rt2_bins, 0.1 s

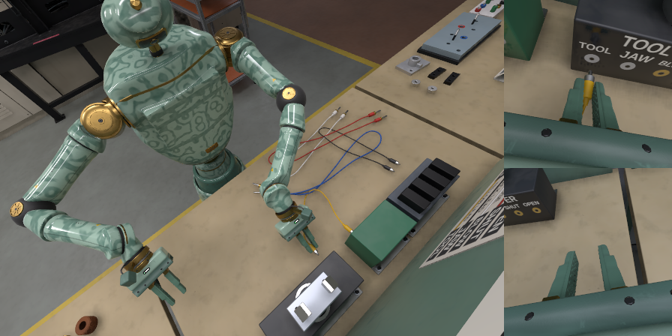R 552 -358 952, 76 9 -64, 12 -99 0, 28. L 685 18 863, 75 -2 -67, -2 -100 0, 12. Base. Camera 787 -143 1596, -52 24 -82, 62 77 -17

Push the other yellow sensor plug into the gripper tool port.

0 128 128 128 128 128 128 191 129 128 128 128 128 128 255 128 128 128
